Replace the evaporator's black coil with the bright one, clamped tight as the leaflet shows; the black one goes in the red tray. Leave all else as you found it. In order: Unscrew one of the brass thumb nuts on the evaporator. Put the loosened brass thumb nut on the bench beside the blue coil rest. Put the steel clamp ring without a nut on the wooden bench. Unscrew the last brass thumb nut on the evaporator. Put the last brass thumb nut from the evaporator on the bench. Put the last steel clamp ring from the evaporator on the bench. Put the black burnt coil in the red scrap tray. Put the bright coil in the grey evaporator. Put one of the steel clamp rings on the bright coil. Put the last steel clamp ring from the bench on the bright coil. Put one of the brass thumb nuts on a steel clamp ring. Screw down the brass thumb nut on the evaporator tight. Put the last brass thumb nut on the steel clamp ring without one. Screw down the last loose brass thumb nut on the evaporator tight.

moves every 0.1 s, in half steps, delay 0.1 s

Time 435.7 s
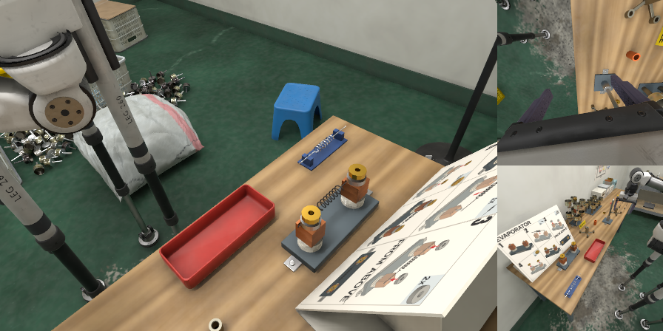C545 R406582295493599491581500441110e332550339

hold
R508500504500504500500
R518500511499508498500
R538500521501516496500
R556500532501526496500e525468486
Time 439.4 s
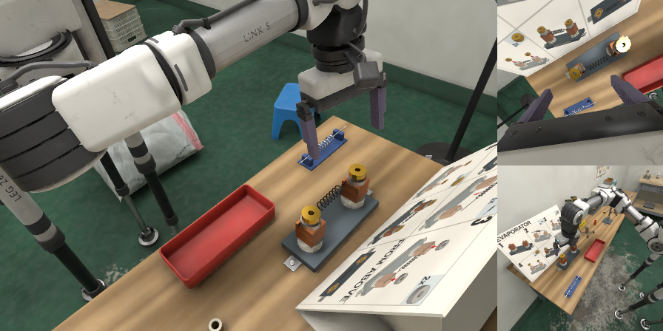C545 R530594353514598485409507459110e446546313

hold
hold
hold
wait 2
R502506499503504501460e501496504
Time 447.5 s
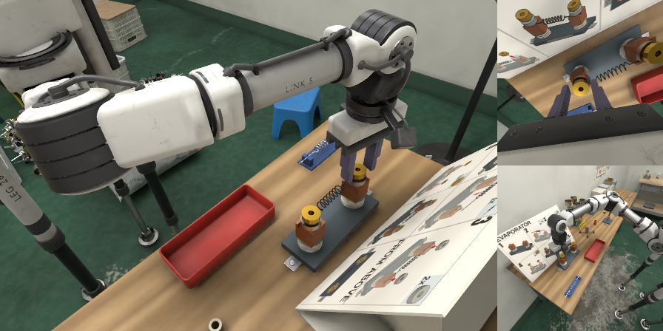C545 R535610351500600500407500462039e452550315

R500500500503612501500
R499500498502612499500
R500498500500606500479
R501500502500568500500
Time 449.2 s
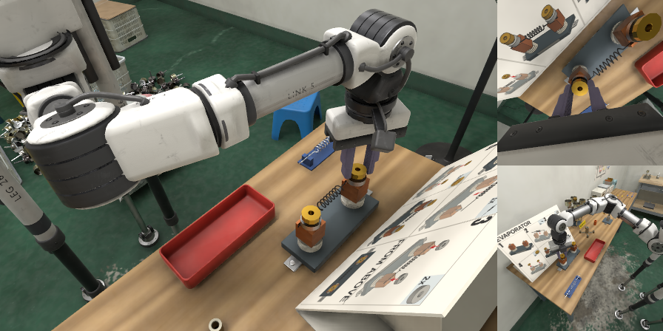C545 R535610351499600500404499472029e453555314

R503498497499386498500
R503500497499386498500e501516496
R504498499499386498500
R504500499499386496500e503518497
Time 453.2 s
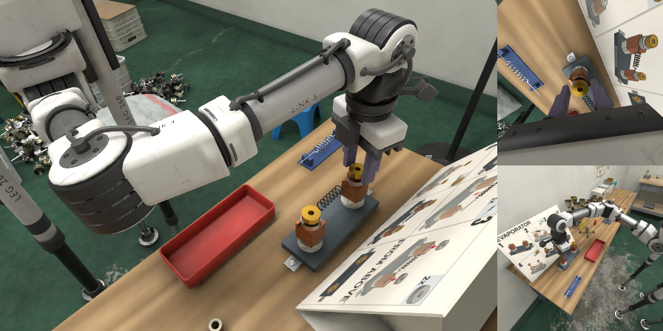C545 R535610351500600500532500405039e455563313

R500500500500612500500e494480502
R500500500501612502500
R500498500501612502500e497482503
R500500500500612500500
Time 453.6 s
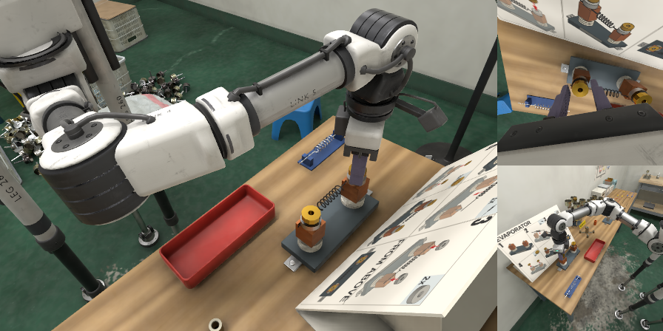C545 R535610351500600500454500411039e454560313

R500500500500612500500e497482503
R500500500502612499500e495478504
R500500500502612499500
R500500500500612500500e497478505
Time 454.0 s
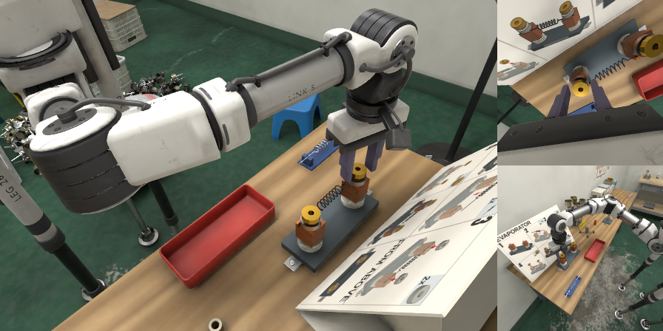C545 R535610351500600500402500481039e453555314

R501500502501612502500
R501500502503612501500e496474508
R500500500502604499479
R499500498500568500500
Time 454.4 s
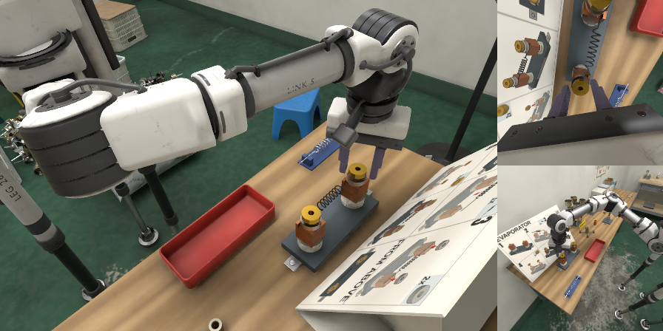C545 R535610351500600500417500556039e452550316

hold
hold
hold
hold
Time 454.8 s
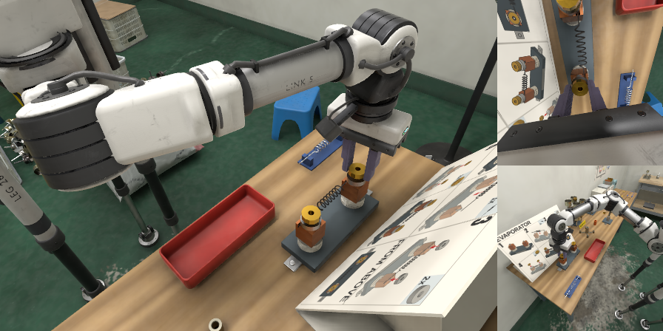C545 R535610351500600500424500565028e452550316

hold
R502498499499456498500
R502498499499410498500e503516495
R502498499499388498500
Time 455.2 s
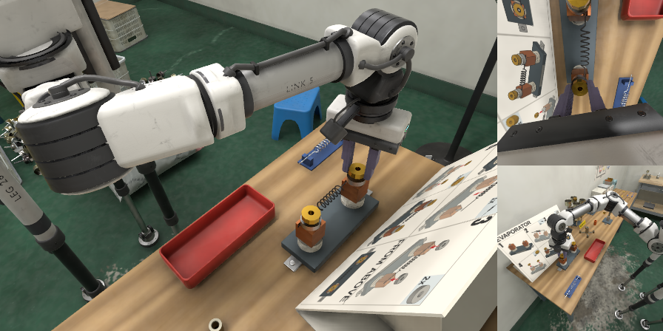C545 R535610351500600500413500549027e452551315

R502498499499386498500e503520495
R501498497499386498500
R501498497499386498500e503520495
R504498499499388496500
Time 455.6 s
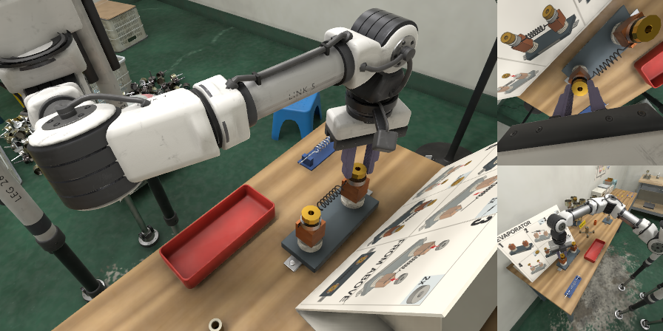C545 R535610351499600500404499471027e453555314

R504498499499386496500e503518495
R504498499499386498500
R504498499501386497500e501518496
R504498499501386497500
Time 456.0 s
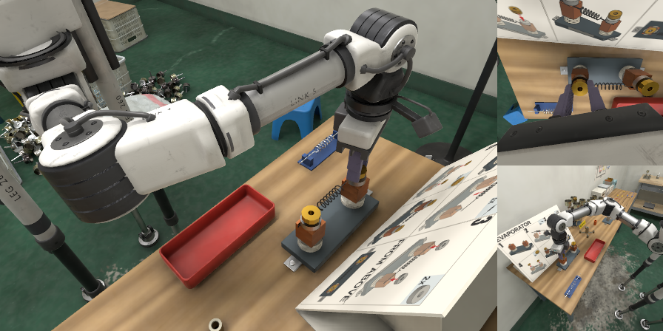C545 R535610351499600500454499411027e454559314

R504500499501386497500e501514497
R504500499501386496500
R504500499501386496500e501512497
R504500499501388497500
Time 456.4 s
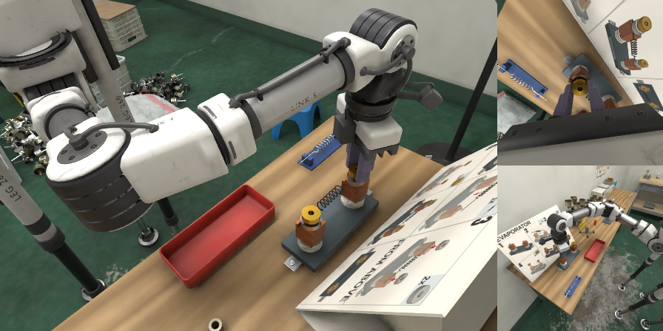C545 R535610351499600500532500405027e455562313

R504500501499388498500e502512499
R504500501499386498500
R504500501499386498500e502512499
R503500501501386497500
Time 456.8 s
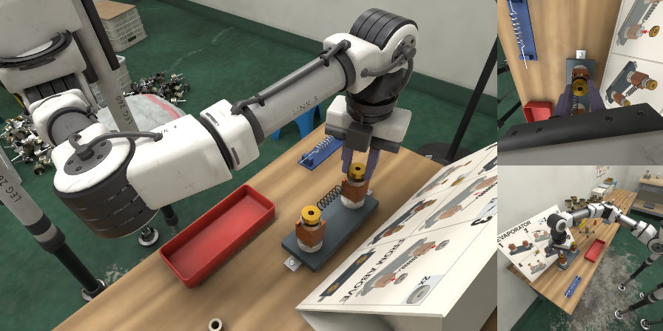C545 R535609351499600500590501457027e455565313

R503500501501386497500e499508498
R503500501501386497500
R503500501501386497500
R503500501501386497500e499510498
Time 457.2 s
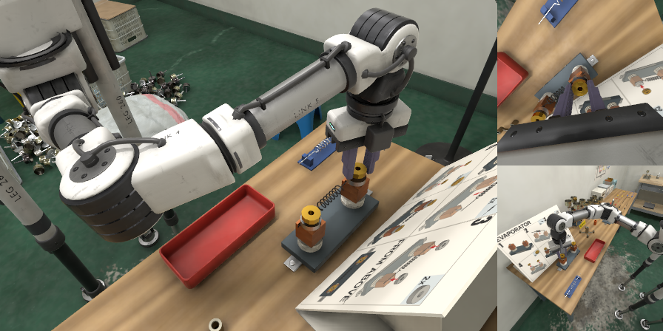C545 R535609351499600500594501535027e456567313

R503500501501386497500
R500500500501388497500
R500500500501388497500e499510498
R500500500501388497500
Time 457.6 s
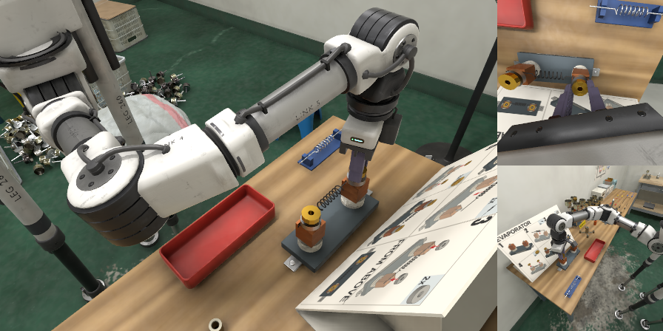C545 R535609351499600499539501592027e456570313

R500500500501394497515e497506497
R500500500501432497512
R500500500502482499500
R500500500500542500500
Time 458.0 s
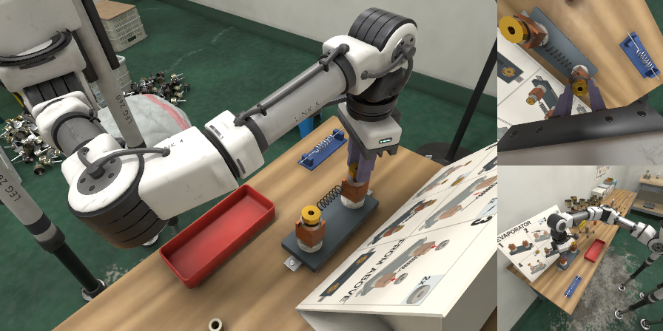C545 R535609351500600500481500598035e456571313

R502500499500586500500e498490501
R500500500500608500500
R499498498502612499500
R500500500502612499500e497492499
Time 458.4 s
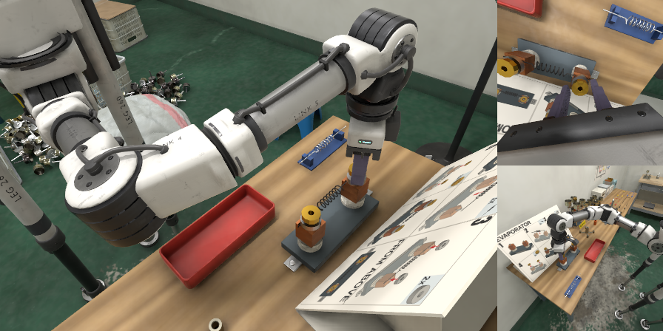C545 R535609351500600500540500592039e456570313

R500500500501612502500
R500500500501612502500e498488501
R500500500500612500500
R500500500500612500500e496488499
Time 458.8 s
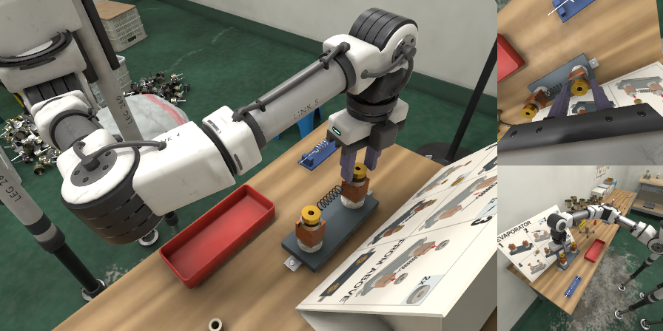C545 R535609351500600500593500536039e456568313

R500500500501612502500
R500500500503612501500e498486501
R501500502502612499500
R500498500500612500500e498488501
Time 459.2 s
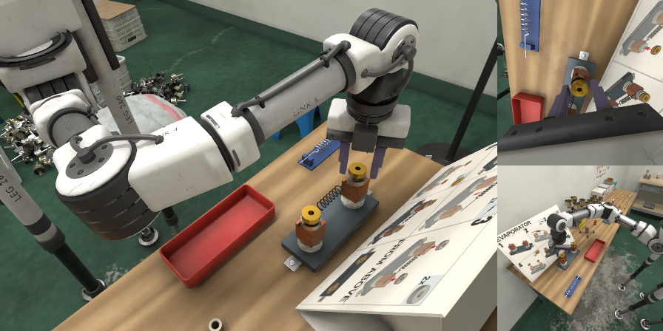C545 R535609351500600500591500458039e455566313

R500500500501612502500e499486503
R500500500501612502500
R500500500500612500500e496486501
R500498500500612500500
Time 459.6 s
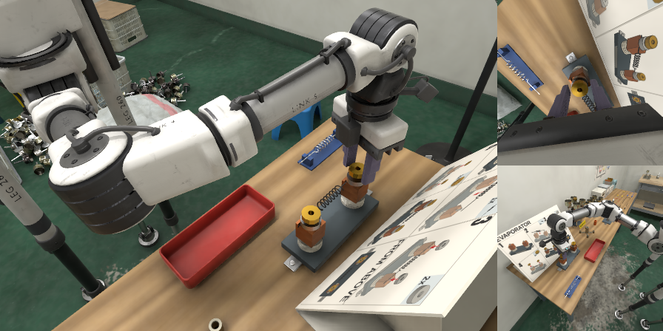C545 R535609351500600500533500405039e455563313

R500500500502612499500e496482501
R500502500503612501500
R500500500503612501500e497480503
R501500502500612500500
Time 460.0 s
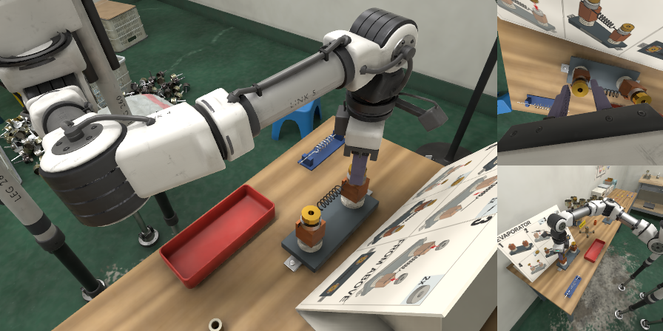C545 R535609351500600500446500416039e454559313

R500500500500612500500e497480503
R500500500500612500500
R500500500503612501500e495478504
R501500502502612499500
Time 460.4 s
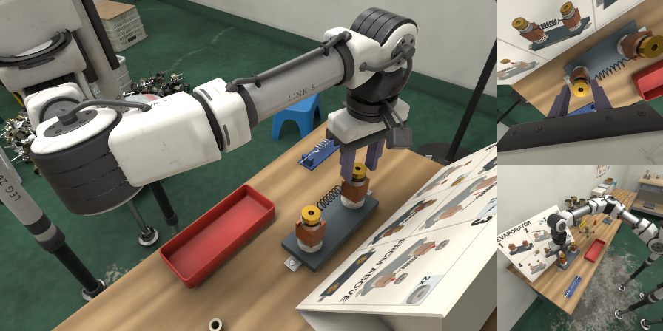C545 R535609351500600500404500471039e453556314

R500498500500612500500
R500500500501612502500e496476508
R500500500501606502479
R500500500500568500500
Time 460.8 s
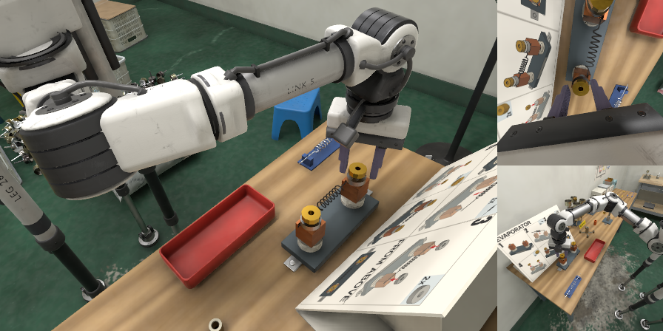C545 R535609351500600500412500548039e453552315

hold
hold
hold
hold
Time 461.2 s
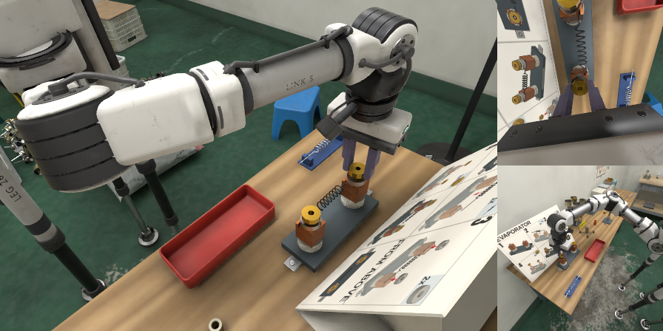C545 R535609351500600500424500565027e453550316

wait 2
R501500497500454500500
R501500497499410498500e500516494
R501500497499388498500
R501500497499386498500e502522493
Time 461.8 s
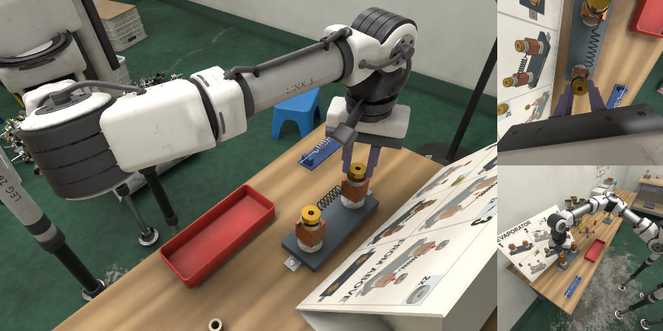C545 R535609351500600500405500530027e453552315

R501500497499386498500
R503500497499386498500e503520495
R503500497499386498500
R503500497499386498500e501518496
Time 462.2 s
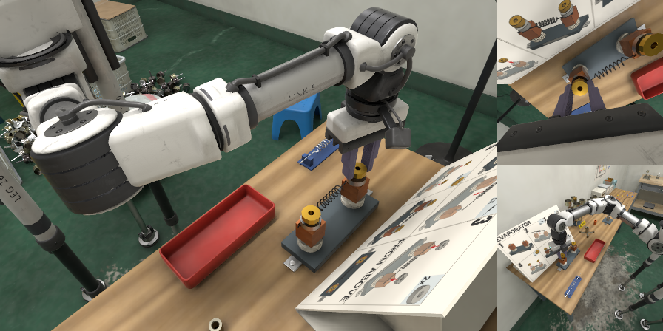C545 R535609351499600500412499453027e453556314

R503500497499386496500
R503500497499386496500e501516496
R506500498499386498500
R506500498499386498500e504514499
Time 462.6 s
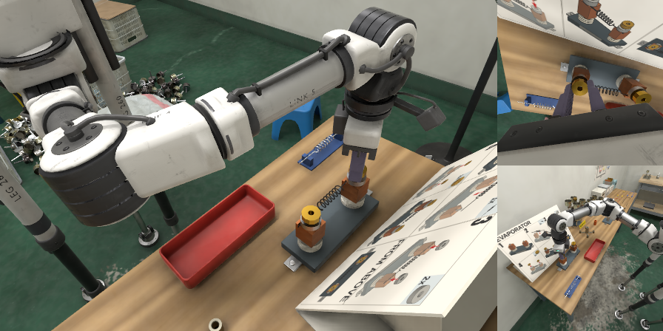C545 R535609351499600500473499404027e454560313

R506500498501386497500
R504500499501386497500e501514497
R504500501501384497500
R504500501501384497500e504516499
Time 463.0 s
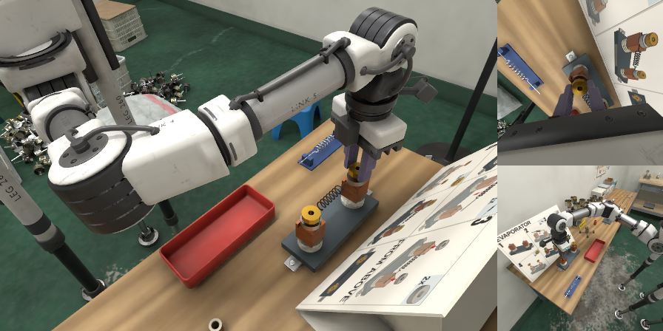C545 R535609351499600500550500413027e455563313

R504500501501386497500
R504500501501386497500e502510499
R504500501501386497500
R503500501501386497500e499510498
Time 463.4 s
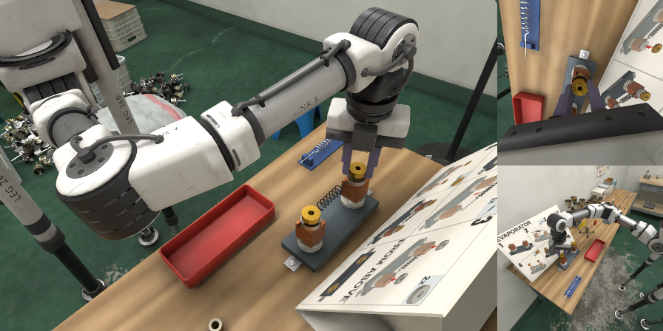C545 R535609351499600499597501476027e455566313

R503500501501384497500
R503500501501384497500e499510498
R501500502501386497500
R501500502501388497500e499508498
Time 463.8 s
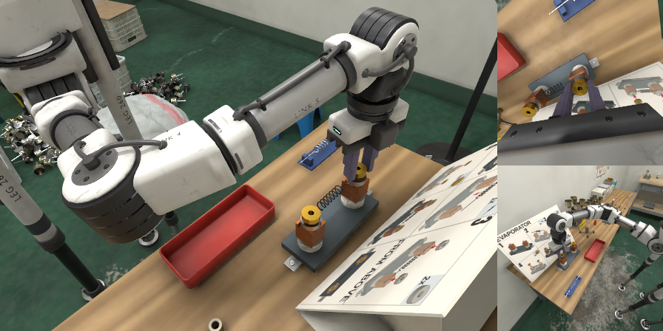C545 R535609351499600499578501562027e456568313

R501500502501388497500
R501500502501388497500e499510498
R500500500501388497500
R500500500500394500514e497504499
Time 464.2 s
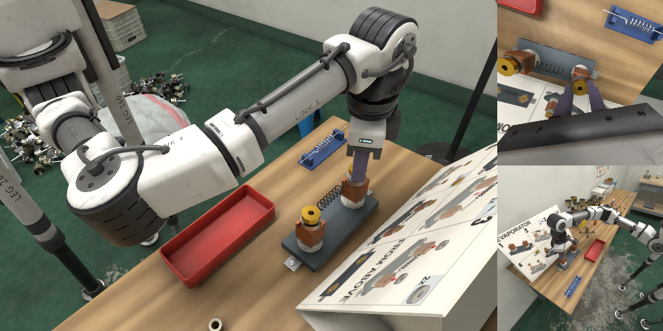C545 R535609351500600500510500600027e456570313

R500500500500432500512
R499500498502482499500
R499500498502542499500e495492497
R499500498500586500500e491466499
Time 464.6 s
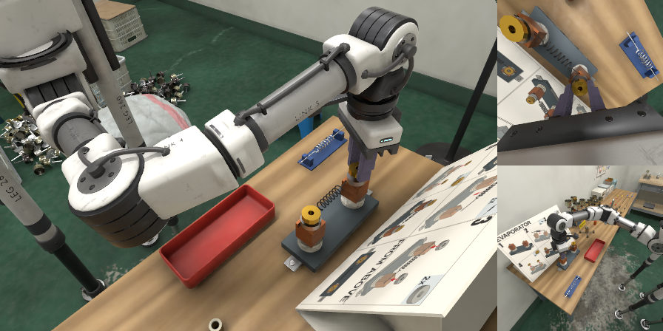C545 R535609351500600500484500599033e456570313

R500500500500608500500e492462501
R500498500500612500500
R500500500503612501500e498490501
R500500500503612501500
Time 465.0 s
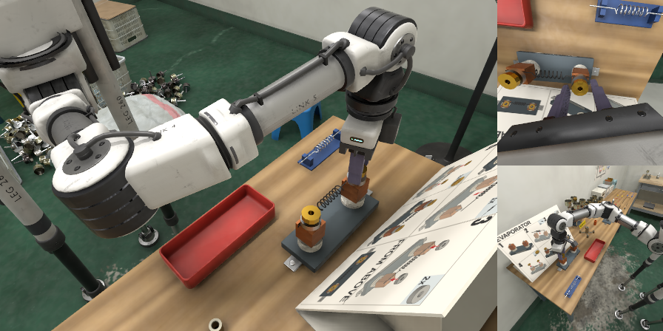C545 R535609351500600500556500583039e455565313

R500500500500612500500e496484501
R501500502500612500500
R501498502501612502500e497480503
R500500500503612501500
